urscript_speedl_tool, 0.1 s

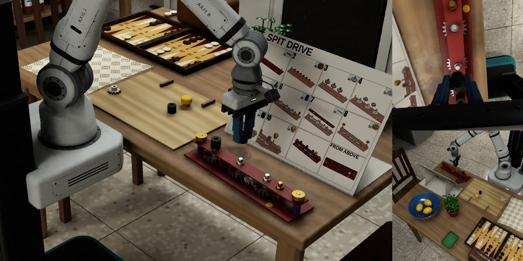R 138 797 1350, 0 100 0, -75 -1 -66, 25. Base. Camera 920, 2 50 86, 100 -3 0

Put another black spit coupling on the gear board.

speedl(in_tool([-0.159, -0.068, 0.040, 0.00, 0.00, 0.00]), a=5)
rq_move(220)
set_base([0.000, 0.000, 0.00])
